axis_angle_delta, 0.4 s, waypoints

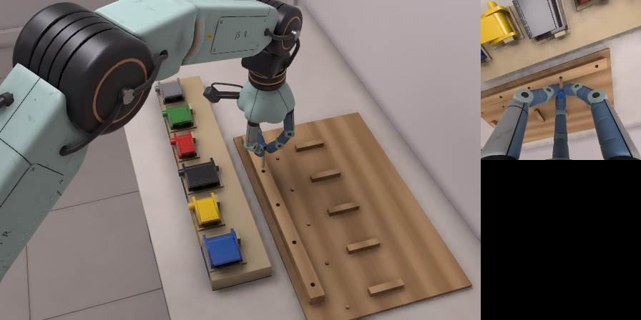R 478 401 98, 0 1 -100, 72 69 0, 8, tips 0 -12 146, 11 6 146, -10 5 146. Base. Camera 280 -265 794, 16 67 -73, 97 -23 0

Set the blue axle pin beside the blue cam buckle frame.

position: -7.0 -5.8 3.2; rotation: -0.89 0.17 0.42 23.7; gripper: 0.0; thumb: 0.0 0.9 -0.5; index: -1.3 -0.7 -0.8; middle: 1.3 -0.6 -0.7
base: 0.0 0.0 0.0
